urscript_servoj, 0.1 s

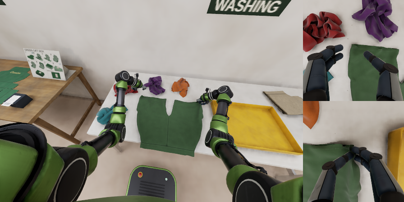R joints 19 36 65 43 -96 71, 713 -342 59, 31 0 -95, 0 -100 0, 0, tips 0 -7 145, 12 4 147, -12 7 147. L joints 5 29 89 43 -94 86, 718 200 152, 47 0 -88, -1 -100 0, 49, tips 0 34 145, 12 -33 147, -12 -33 147. Torso joints 571. Base. Head 8 52. Camera 110 10 790, 61 9 -79, 14 -99 0
servoj([0.3280, 0.6217, 1.1277, 0.7591, -1.6820, 1.2420]) # right
rq_move(255) # right
set_thumb([0.000, -0.007, 0.145]) # right
set_index([0.012, 0.004, 0.147]) # right
set_middle([-0.012, 0.007, 0.147]) # right
servoj([0.0955, 0.5014, 1.5612, 0.7419, -1.6322, 1.5015]) # left
rq_move(155) # left
set_thumb([0.000, 0.034, 0.145]) # left
set_index([0.012, -0.033, 0.147]) # left
set_middle([-0.012, -0.033, 0.147]) # left
set_torso([0.571])
set_base([0.000, 0.000, 0.0000])
set_head([0.1396, 0.9073])

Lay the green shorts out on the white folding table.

servoj([0.3275, 0.6039, 1.2269, 0.7735, -1.7283, 1.2900]) # right
set_thumb([0.000, 0.010, 0.137]) # right
set_index([0.012, -0.010, 0.140]) # right
set_middle([-0.012, -0.006, 0.141]) # right
rq_move(154) # left
set_base([0.000, 0.000, 0.0003])
